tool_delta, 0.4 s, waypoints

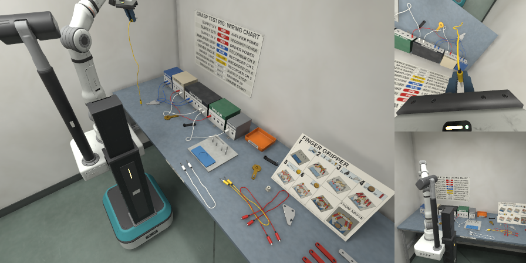R -360 364 1312, 12 94 32, -94 0 34, 12. Base. Camera 1015, 0 68 73, 100 -1 0

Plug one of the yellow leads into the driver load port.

R569354471511500528488 B500500500
